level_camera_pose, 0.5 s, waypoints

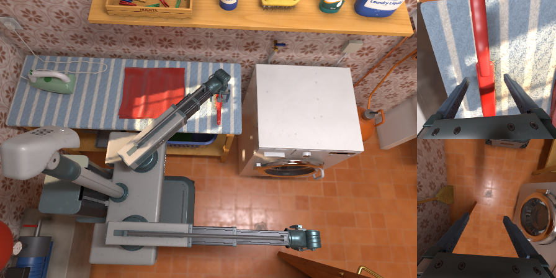R 445 1351 -39, 0 100 0, 3 0 100, 80. L 93 1351 704, -1 100 0, -100 -1 3, 80. Camera 1400, 2 95 33, 100 -2 0
R611838240500600500503500600080 L523838426499600500400499503080

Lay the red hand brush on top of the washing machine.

L523838426500600500400500504000
